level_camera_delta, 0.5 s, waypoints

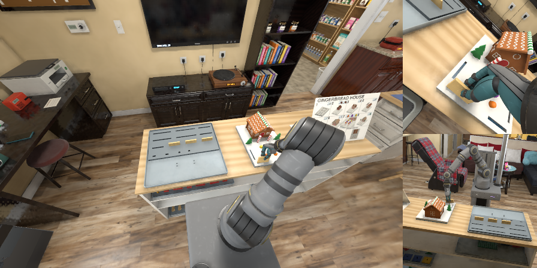R 352 658 393, -9 95 -29, -17 27 95, 2, tips 13 30 105, 21 44 106, 5 45 105. Base. Camera 1555, 0 76 65, 100 0 0

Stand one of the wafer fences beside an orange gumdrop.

R499504499519502502498t503515495i497492497m500494497 B500500500
